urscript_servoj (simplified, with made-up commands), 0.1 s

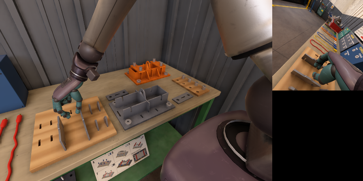R joints -19 43 7 96 -128 -38 72, 468 307 105, -1 0 -100, -1 100 0, 18, tips 15 31 124, 24 63 125, 7 63 125, -10 40 66, -21 39 60. Torso joints 770. Base. Camera 60 273 434, 71 -42 -56, -50 -87 1
servoj([-0.3325, 0.7432, 0.1238, 1.6815, -2.2321, -0.6664, 1.2542])
rq_move(208)
set_thumb([0.015, 0.031, 0.124])
set_index([0.024, 0.063, 0.125])
set_middle([0.007, 0.063, 0.125])
set_ring([-0.010, 0.040, 0.066])
set_little([-0.021, 0.039, 0.060])
set_torso([0.770])
set_base([0.000, 0.000, 0.0000])

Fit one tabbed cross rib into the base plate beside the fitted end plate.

servoj([-0.4364, 0.7826, 0.1135, 1.6150, -2.2235, -0.6202, 1.3376])
set_thumb([0.015, 0.030, 0.124])
set_base([0.000, 0.000, 0.0001])
